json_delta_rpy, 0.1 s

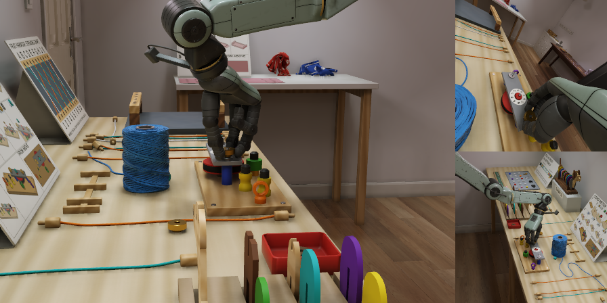R 599 129 84, 1 0 -100, -61 -79 -1, 18, tips 19 37 148, 31 75 149, 7 74 149, -13 52 68. Camera 514 1228 318, 7 -97 -21, -100 -8 1

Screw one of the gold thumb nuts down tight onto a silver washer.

{"arm": {"position": {"x": 0.1, "y": 0.3, "z": 0.1}, "rotation": {"roll": -0.1, "pitch": 0.0, "yaw": -0.4}, "grip": 0.03}}
